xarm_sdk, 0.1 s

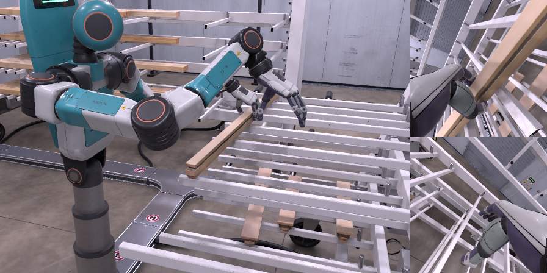R 624 14 665, 0 0 -100, 100 0 0, 93, tips 15 -10 122, 21 103 119, 4 105 123, -13 105 119, -28 101 98. L 427 554 482, 8 31 -95, -99 13 -4, 32, tips 14 -25 121, 22 -72 123, 4 -72 123, -12 -71 120, -27 -76 107. Camera 745 -1036 1008, -28 89 -36, 95 31 1
right.set_servo_cartesian([624.3, 13.8, 665.5, -179.9, 0.0, 90.0])
right.set_gripper_position(850)
right.move_thumb(14.8, -9.7, 122.0)
right.move_index(21.3, 103.4, 119.1)
right.move_middle(3.9, 105.0, 122.9)
right.move_ring(-12.6, 105.4, 119.5)
right.move_little(-28.4, 101.5, 98.4)
left.set_servo_cartesian([427.2, 554.1, 482.1, -177.4, 18.5, -96.9])
left.set_gripper_position(291)
left.move_thumb(13.5, -25.1, 121.3)
left.move_index(21.7, -72.1, 122.6)
left.move_middle(4.0, -71.7, 123.4)
left.move_ring(-12.4, -71.0, 120.1)
left.move_little(-27.2, -75.6, 107.5)

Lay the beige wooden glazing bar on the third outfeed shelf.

right.set_servo_cartesian([624.3, 14.0, 665.7, -180.0, 0.0, 90.0])
left.set_servo_cartesian([427.0, 554.1, 482.0, -177.5, 18.5, -96.9])
left.set_gripper_position(467)
left.move_thumb(14.6, -14.3, 121.8)
left.move_index(21.2, -85.0, 123.1)
left.move_middle(4.0, -81.5, 122.8)
left.move_ring(-12.4, -80.2, 119.1)
left.move_little(-27.2, -85.8, 105.0)
